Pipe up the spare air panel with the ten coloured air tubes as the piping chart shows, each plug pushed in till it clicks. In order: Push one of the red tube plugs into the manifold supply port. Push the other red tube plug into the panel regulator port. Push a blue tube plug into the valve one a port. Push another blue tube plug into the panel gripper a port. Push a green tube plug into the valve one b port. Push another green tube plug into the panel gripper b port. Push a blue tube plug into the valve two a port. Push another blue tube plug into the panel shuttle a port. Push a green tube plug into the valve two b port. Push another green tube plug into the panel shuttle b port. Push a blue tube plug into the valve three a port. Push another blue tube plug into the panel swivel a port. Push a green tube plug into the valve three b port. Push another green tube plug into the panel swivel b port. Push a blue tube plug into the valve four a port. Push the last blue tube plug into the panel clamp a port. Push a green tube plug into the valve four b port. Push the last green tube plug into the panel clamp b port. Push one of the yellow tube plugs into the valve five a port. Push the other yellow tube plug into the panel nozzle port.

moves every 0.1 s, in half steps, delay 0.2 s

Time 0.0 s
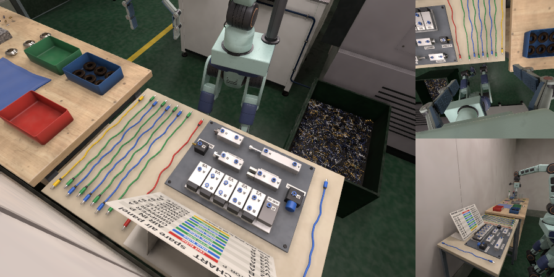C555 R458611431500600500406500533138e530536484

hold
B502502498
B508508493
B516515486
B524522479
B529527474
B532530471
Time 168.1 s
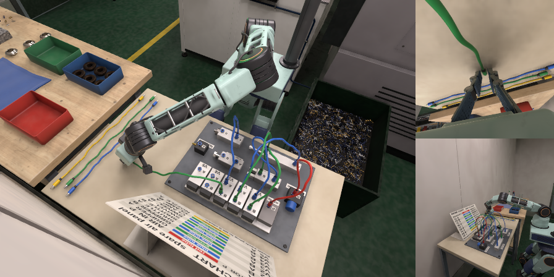C555 R431693360461587529440500420012e534599374

hold
hold
hold
hold
R500480500499500498500
R503460501498500497500
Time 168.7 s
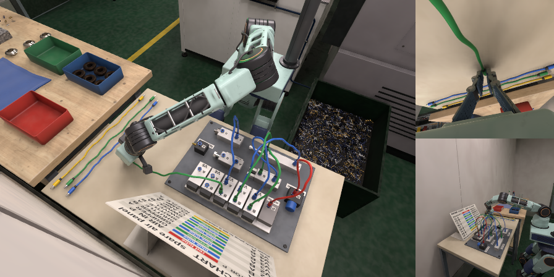C555 R431693360461587529440500420011e534599374

R506444506493500490500
R508440509489498483500
R508448509489498483500
R507462507493500486500e483466521
R504482502496500491500e490488509
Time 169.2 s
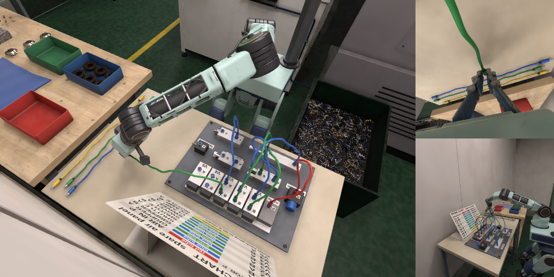C555 R432681361468592523441500419011e531586380

hold
R500500500
hold
R504498502
R520492508494498492500
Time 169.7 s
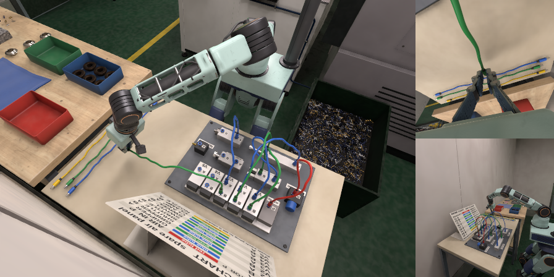C555 R433677362473594521441501419011e530584381

R542484515489498483500
R559476527483498475500
R568472533483498471500
R572474538480496467500
R573476537479496466500e488440557
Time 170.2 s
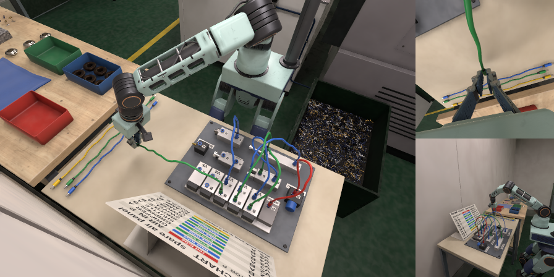C555 R445673367488599510443501418011e531571390

R571478537479496466500e487452552
R572478536479496466500
R571482537480498467500
R572488538480498467500
R575490539480496467500
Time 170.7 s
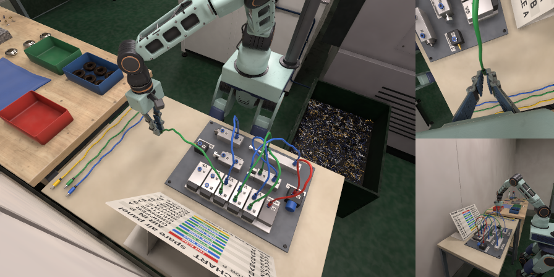C555 R465666377517598490446501416011e528556405

R580488543479496466500e482480538
R587490543480496467500
R593496541480496467500
R598502542482496469500
R598506542483496471500
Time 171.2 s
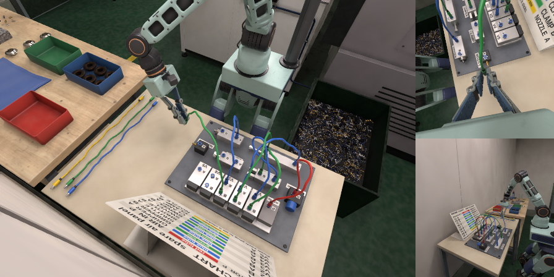C555 R490664389547583472449500414011e524550417

R596510532486496476500e494498509
R589518517489496481500
R579532495
R558540483499500496500
R532538483
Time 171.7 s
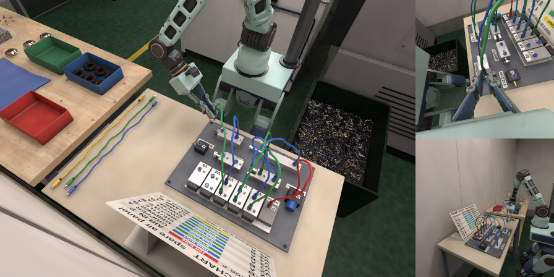C555 R514669393561571465451499413011e523549420

R512530492
R502516499500500500500
hold
hold
R497512499
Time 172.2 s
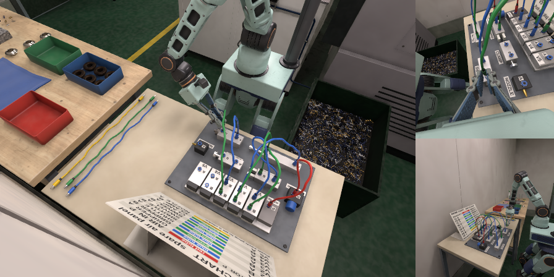C555 R517674391561571465451500413011e522551416

R497524499499500498500
R497530499
R498530501e474516493
R500530500e469510511
R500530500e467506520
